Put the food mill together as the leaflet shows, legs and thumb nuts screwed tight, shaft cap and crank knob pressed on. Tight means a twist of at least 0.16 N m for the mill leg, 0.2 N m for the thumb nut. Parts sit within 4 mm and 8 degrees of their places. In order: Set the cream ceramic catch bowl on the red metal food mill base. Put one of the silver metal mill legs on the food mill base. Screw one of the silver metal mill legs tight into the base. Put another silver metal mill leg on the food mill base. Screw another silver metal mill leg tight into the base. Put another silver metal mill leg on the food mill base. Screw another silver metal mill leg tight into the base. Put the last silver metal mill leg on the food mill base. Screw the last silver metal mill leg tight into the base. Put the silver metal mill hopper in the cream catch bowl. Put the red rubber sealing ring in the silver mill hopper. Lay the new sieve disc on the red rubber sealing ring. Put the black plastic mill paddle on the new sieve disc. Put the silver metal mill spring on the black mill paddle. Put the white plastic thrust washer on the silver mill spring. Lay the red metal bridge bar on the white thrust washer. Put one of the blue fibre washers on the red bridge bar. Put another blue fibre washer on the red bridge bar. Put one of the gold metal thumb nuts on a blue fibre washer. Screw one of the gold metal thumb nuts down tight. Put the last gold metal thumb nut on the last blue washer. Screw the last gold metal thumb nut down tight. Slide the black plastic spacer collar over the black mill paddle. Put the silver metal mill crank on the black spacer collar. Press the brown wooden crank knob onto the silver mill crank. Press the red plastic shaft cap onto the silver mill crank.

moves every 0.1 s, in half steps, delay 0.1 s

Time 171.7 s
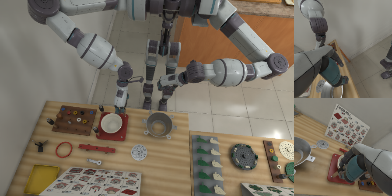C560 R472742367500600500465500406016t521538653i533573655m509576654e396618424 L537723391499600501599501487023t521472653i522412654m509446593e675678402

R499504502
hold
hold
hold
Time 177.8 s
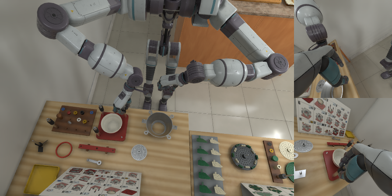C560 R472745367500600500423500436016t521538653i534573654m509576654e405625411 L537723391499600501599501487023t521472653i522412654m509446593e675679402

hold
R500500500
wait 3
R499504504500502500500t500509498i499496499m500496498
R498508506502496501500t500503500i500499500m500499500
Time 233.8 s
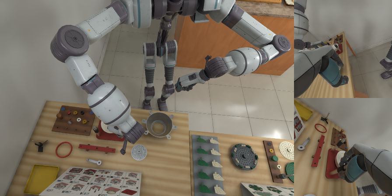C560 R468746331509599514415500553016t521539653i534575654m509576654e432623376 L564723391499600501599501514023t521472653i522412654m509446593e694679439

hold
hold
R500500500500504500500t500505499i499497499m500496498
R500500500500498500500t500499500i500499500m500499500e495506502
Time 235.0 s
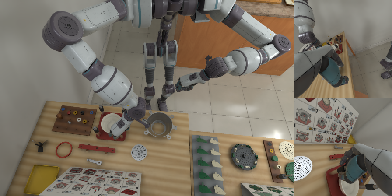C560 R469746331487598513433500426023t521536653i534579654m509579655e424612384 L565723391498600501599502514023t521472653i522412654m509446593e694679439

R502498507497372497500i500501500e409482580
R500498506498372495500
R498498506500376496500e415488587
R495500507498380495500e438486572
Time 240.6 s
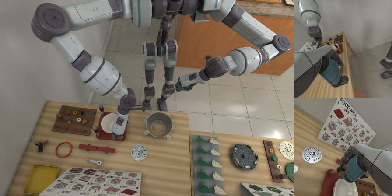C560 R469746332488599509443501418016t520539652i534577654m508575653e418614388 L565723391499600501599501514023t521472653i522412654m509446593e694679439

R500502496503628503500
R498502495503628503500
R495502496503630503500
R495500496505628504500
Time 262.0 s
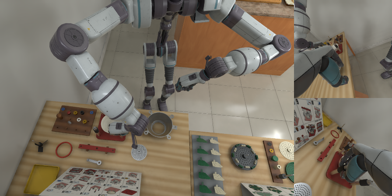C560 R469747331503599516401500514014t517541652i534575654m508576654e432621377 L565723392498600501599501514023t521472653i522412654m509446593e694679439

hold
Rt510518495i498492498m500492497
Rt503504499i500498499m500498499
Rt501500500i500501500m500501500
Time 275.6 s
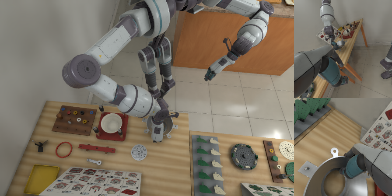C560 R527768336505596527480527406000t522550653i534566654m509567655e442634354 L611723417498600500579501561023t521472653i522412654m509446593e701679522

R500452500
R500462500
R500478500
R500490500
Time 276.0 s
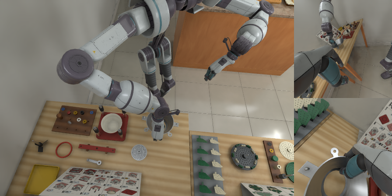C560 R527761336505596527480527406000t522550653i534566654m509567655e437633357 L611723417498600500579501561023t521472653i522412654m509446593e701679522

hold
hold
R500498500
hold
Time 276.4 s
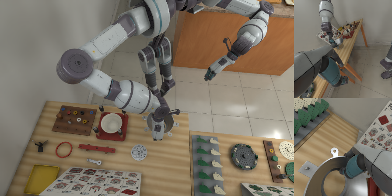C560 R527761336505596527480527406000t522550653i534566654m509567655e437633358 L611723417498600500579501561023t521472653i522412654m509446593e701679522

R490488498503498499500
R469468497503494499500
R455454495502492501500m498487494
R453456499500492500500
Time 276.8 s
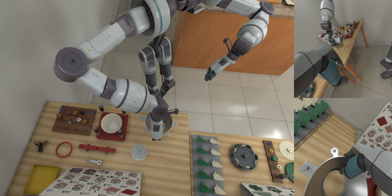C560 R522756335504596528483528405000t521550653i534566654m509567655e425639366 L612723417498600500579502561023t521472653i522412654m509446593e701679522

R458462499503492499500e407614590
R462464498503492499500e425608589
R450456496502490501500e436594593
R433444495502488501500e436594608
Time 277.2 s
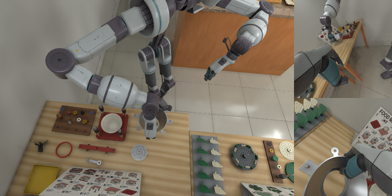C560 R513748335503596528489528405000t521550653i534566654m508566655e409660384 L611723417498600500579501561023t521472653i522412654m509446593e701679522

R415436497504486501500e442590615
R404436499504486501500e456588614
R404438499502484501500
R405446497504484501500
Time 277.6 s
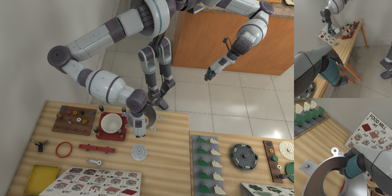C560 R495736335500596529498529404000t521550653i534566654m508566655e399678408 L611723417498600500579502561023t521472653i522412654m509446593e701679522

R404450499503484503500
R402454498503484503500e480522574
R398462503503486503500e481514572
R397470505504486501500e485512567
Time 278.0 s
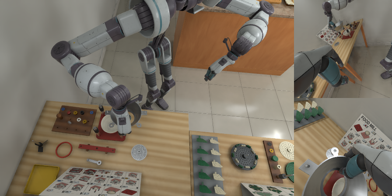C560 R475727335496595530508530405000t521550653i534566654m508566655e395684425 L612723417498600500579502561023t521472653i522412654m509446593e701679522

R404484510504486501500e488512564
R419494509502488501500
R441504509503492503500
R460512508503494503500
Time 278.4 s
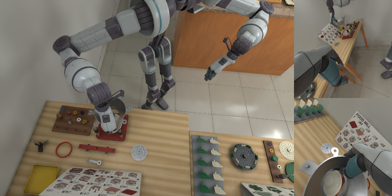C560 R457726337493595530515531406000t521550653i534566654m508566655e393687437 L611723417498600500579501561023t521472653i522412654m509446593e701679522

R479506505
hold
hold
hold
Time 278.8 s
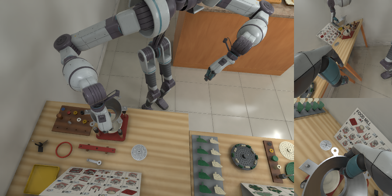C560 R455727338492595531517532407000t521550653i534566654m508566655e393688439 L611723417498600500579501561023t521472653i522412654m509446593e701679522

R504518501502498501500
R506540502502496501500
R505552504501494498500
R503552503
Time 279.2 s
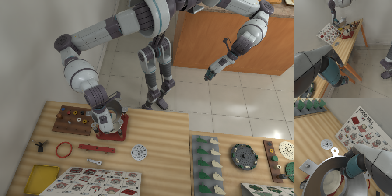C560 R455734338491595531519532407000t522550653i534566654m508566655e393689440 L611723417498600500579501561023t521472653i522412654m509446593e701679522

R503552503501496498500e501508513
R502550501e499502508
R500540500500500500500
R500530500
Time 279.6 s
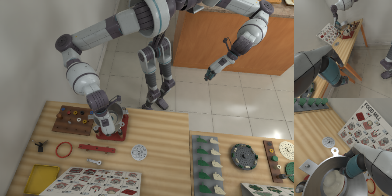C560 R456744339491595530521532407000t522550653i534566654m508566655e393690442 L611723417498600500579501561023t521472653i522412654m509446593e701679522

R502514501
hold
hold
hold
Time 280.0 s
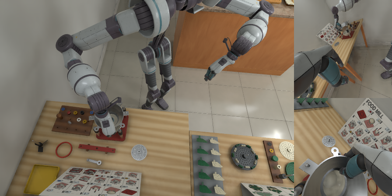C560 R456746339491595530520531407000t522550653i534566654m508566655e393691443 L611723417498600500579501561023t521472653i522412654m509446593e701679522

R496500500502508501500
R492502499502516501500
R487502499501522498500
R485502501501524498500
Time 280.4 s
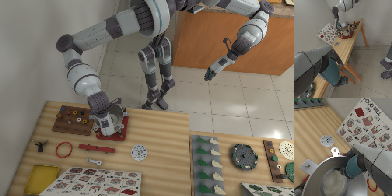C560 R455747339494595531512531406000t522550653i534566654m508566655e394692444 L611723417498600500579501561023t521472653i522412654m509446593e701679522

R485502501500524500500
R489504500502520501500
R491504501502514501500
R496504500
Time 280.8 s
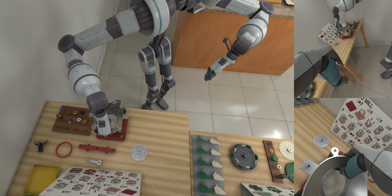C560 R452748339499595531499531405000t522550653i534566654m508566655e394694445 L611723417498600500579501561023t521472653i522412654m509446593e701679522

R498502499
hold
R500498500
hold
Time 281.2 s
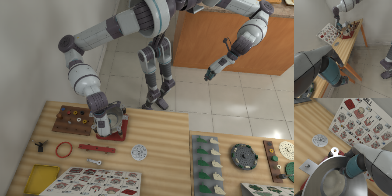C560 R452749339499595531498531405000t522550653i534566654m508566655e395695446 L611723417498600500579501561023t521472653i522412654m509446593e701679522

hold
R500500500500502500500
R499504502500504500500
R499508502
R502510501
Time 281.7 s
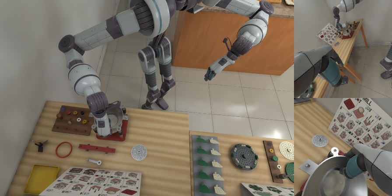C560 R452749339500595531497531405000t522550653i534566654m508566655e395695446 L611723417498600500579501561023t521472653i522412654m509446593e701679522

R502510501
R500510500
R500510500i497490495m500489493
R500510500
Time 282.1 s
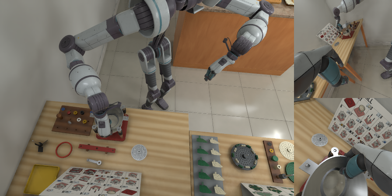C560 R452752339500595531497531405000t522550653i534566654m508566655e395696446 L611723417498600500579501561023t521472653i522412654m509446593e701679522

R500510500
R500510500
R500510500
R500498500
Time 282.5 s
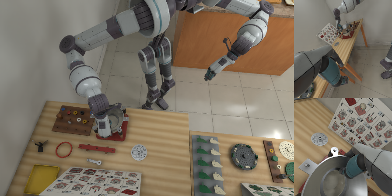C560 R452754339500595531497531405000t522550653i533566653m510566654e395696447 L611723417498600500579501561023t521472653i522412654m509446593e701679522

Ri499491497m498489495
R500498500
hold
hold
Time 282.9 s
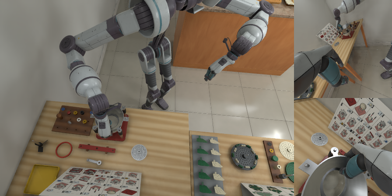C560 R452754339500595531497531405000t522550653i534566654m509566654e395696447 L611723417498600500579501561023t521472653i522412654m509446593e701679522

hold
R500500500500500500500t501517494i498493497m499492496
Rt500506498i499498499m500497499
Rt500499500i500501500m500501500
hold
Ri500501500m500502500
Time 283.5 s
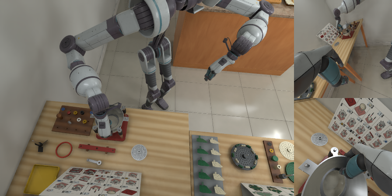C560 R452754339500595530497530405000t522548653i534567654m509566654e395696447 L611723417498600500579501561023t521472653i522412654m509446593e701679522

Rt500500499i500501500
Rt500498500i500503500m500503500
Rt500493500i500508500m500507500
Rt500489500i500511500m500510500
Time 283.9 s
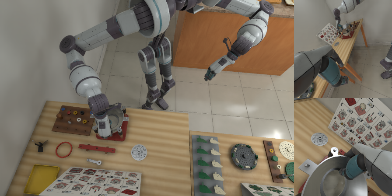C560 R452754339500595531497531405005t522545653i534571654m509570654e395696447 L611723417498600500579501561023t521472653i522412654m509446593e701679522

Rt500488500i500512500m500512500
Rm500509500
hold
hold
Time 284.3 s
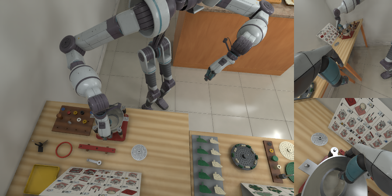C560 R452754339500595531497531405028t522534653i534582654m509582654e395696447 L611723417498600500579501561023t521472653i522412654m509446593e701679522

hold
R500496500
R499480491
R501460481
R500448472
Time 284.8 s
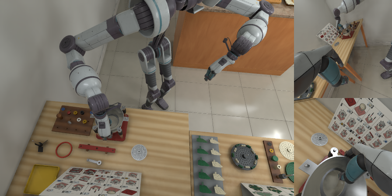C560 R452751338500595531497530405029t522533653i534583654m509583654e395696445 L611723417498600500579501561023t521472653i522412654m509446593e701679522

R500446472
R499444474
R500440478
R499436485e495480474
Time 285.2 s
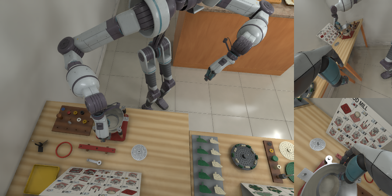C560 R452740332500595531497530405029t522533653i534583654m509583654e395693439 L611723417498600500579501561023t521472653i522412654m509446593e701679522

R501436492
R501450498
R500468500
R500486500
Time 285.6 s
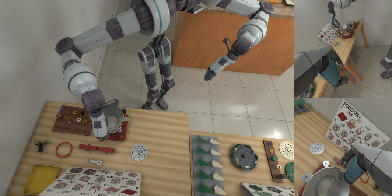C560 R452729331500595530496530405029t522533653i534583654m509583654e394691436 L611723417498600500579501561023t521472653i522412654m509446593e701679522

hold
hold
hold
Rt500498500i500503501
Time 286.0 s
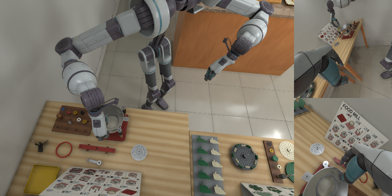C560 R452728331500595531497531405029t522533653i534583654m509583654e394690435 L611723417498600500579501561023t521472653i522412654m509446593e701679522

Rt499489502i498514503m499492495
Rt499472502i496529503m498477473
Rt500465501i493538500m499475455
Rt501466497i491529497m501485452
Rt501478496i493518496m501494467
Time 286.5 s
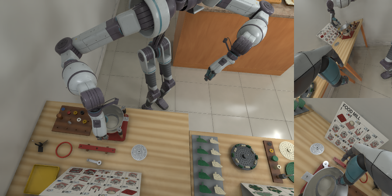C560 R452728331500595531496531405065t521502655i528618656m507558617e394690435 L611723417498600500579501561023t521472653i522412654m509446593e701679522

Ri495507497m501499486
Rt500495499m500498494
hold
R496500499t499507501i499499500m500499498
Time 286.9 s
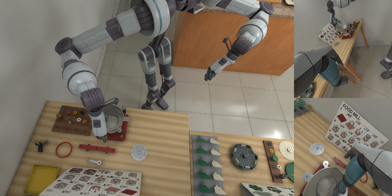C560 R452728331500595531496531405083t522486652i522625654m508555594e394690435 L611723417498600500579501561023t521472653i522412654m509446593e701679522

R476498495497504501500t500511501i500497500
R449496489496508500500t500513501i500494500
R422502480492512499500t500511501i499494499
R405510474489514500500i500494498e500510534
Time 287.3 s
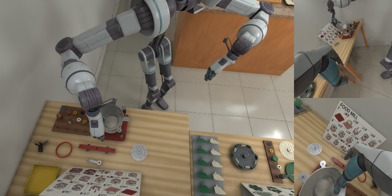C560 R445727329501596529493529405066t522499655i522617656m508554593e394692439 L611723417498600500579501561023t521472653i522412654m509446593e701679522

R398520469489514502500t500503498i500493499e498506532
R397526467489516502500t500505499i500492500
R400536465489516502500t500508500i500490497
R403538462489516502500t500509499i501489491
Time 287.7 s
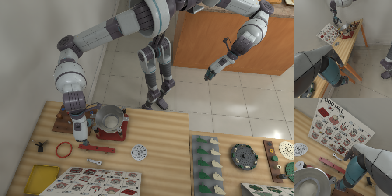C560 R425732323503597522483522404055t522505653i522608655m508554593e395694444 L611724417498600500579501561023t521472653i522412654m509446593e701679522

R405544463488516504500t501510492i502490485
R408548462488516504500t502511485i503491484
R409552465487516506500t502510483i502492490e507516503
R409554465488516504500t501506488i501491496e507514498
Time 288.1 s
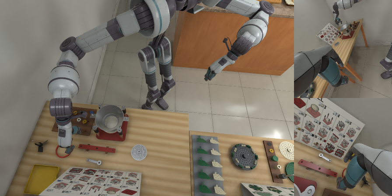C560 R407741315504599515473515405033t523519643i524593637m508554593e396698444 L611723417498600500579501561023t521472653i522412654m509446593e701679522

R411556465487516506500t500506493i501490499
R412558466487516506500t500508498
R416560467487516506500t500510499i501495500
R420560469490516505500i500496500
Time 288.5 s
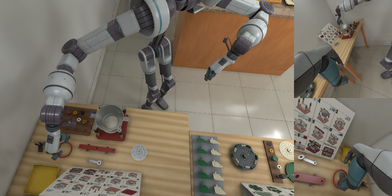C560 R389752308503600507462508408019t524528634i526582635m508554593e399702442 L611723417498600500579501561023t521472653i522412654m509446593e701679522

R431554473490514505500t500507500i500497500
R444546478492510505500t500497499
R462532487492508505500t501501498i501494498m500500497
R477520493t500499500i500499500m500501500
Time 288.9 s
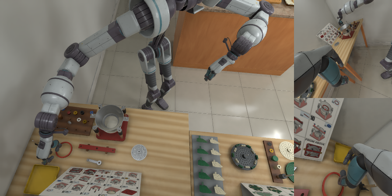C560 R376762303501600502455502411012t524533633i526579635m508554593e401706439 L611723417498600500579501561023t521472653i522412654m509446593e701679522

R489510496t500503501m500500501
Rt500503501i500503501
Rt500504499i500497499m500500499
Rt500501500i500501500m500501500
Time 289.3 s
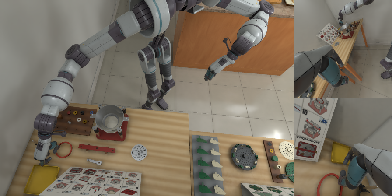C560 R374764302500600500453500412009t524536633i526578635m508554593e401706439 L611723417498600500579501561023t521472653i522412654m509446593e701679522

Rt500501500m500500501
R502510505m500500501
R508534514500502500500e503508514
R511554517
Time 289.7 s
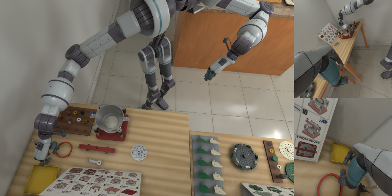C560 R374765303500600500453500412008t524538633i526579635m508554593e402707440 L611723417498600500579501561023t521472653i522412654m509446593e701679522

R508562514
R502556505
R501544503
R500526500
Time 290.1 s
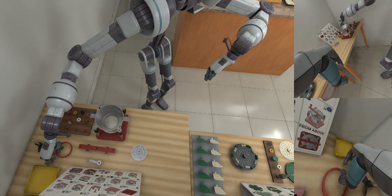C560 R376777305500600500453500412008t524538633i526579635m508555593e404711441 L611723417498600500579501561023t521472653i522412654m509446593e701679522

hold
hold
hold
R500500500
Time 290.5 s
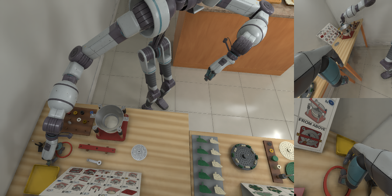C560 R376779305500600500453500412008t524538633i526579635m508555593e404711441 L611723417498600500579501561023t521472653i522412654m509446593e701679522

hold
R501506498
R503510499
R503512499
R501510498
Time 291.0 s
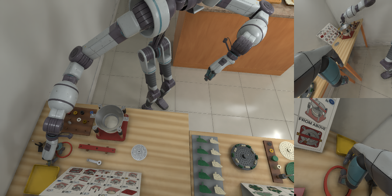C560 R376781305500600500453500412008t524538633i526579635m508555593e405712441 L611723417498600500579501561023t521472653i522412654m509446593e701679522

R500508500
R500504500
hold
R500502500
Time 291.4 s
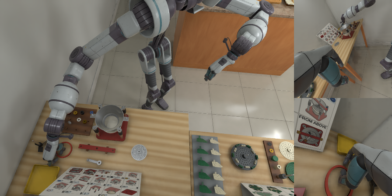C560 R376782305500600500453500412008t524538633i526579635m508555593e405712441 L611723417498600500579501561023t521472653i522412654m509446593e701679522

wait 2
Rt500503500i500497500
Rt500505500i500496500
Ri500496500
Rt500503500i501496501
Rt500502500i501496501
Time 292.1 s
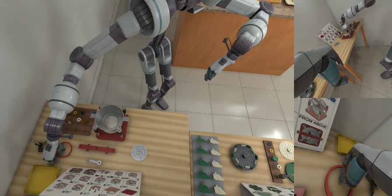C560 R376782305500600500453500412001t524542633i527574635m508554593e405712441 L611723417498600500579501561023t521472653i522412654m509446593e701679522

Rt500503500i501496501
Rt500503500i500495500
Rt500504500i500495500
Rt500504500i500495500
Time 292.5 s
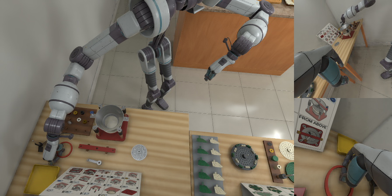C560 R376782305500600500453500412000t524545633i527569635m508554593e405712441 L611723417498600500579501561023t521472653i522412654m509446593e701679522

Rt500499500i499500500
Rt500501499i500499499m500500498
Rt500502498i500498498m500499496
Rt500504498i500497499
R500502500m500500496
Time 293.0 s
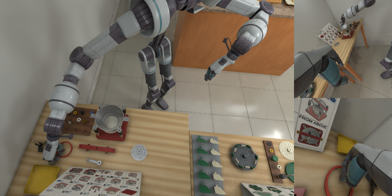C560 R376782305500600500453500412000t524546633i527568635m509554590e405712441 L611723417498600500579501561023t521472653i522412654m509446593e701679522

Rm500500496
R500504500m500500496
Rm500500496
hold
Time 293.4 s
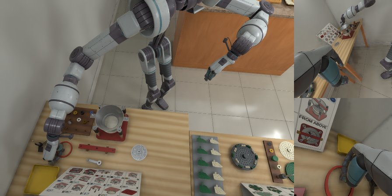C560 R376782305500600500453500412000t524546633i527568635m509554586e405712441 L611723417498600500579501561023t521472653i522412654m509446593e701679522

Rm500500497
hold
Rm500501498
hold
R500498500
R500488500
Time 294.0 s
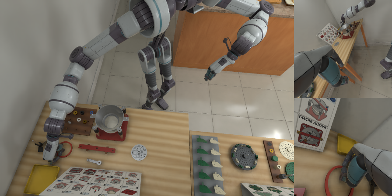C560 R376782305500600500453500412000t524546633i527568635m509555581e405712441 L611723417498600500579501561023t521472653i522412654m509446593e701679522

R500474500
R502460501499498502500
R512438502497496501500t501503499i501496498m500500499
R523420507497494501500
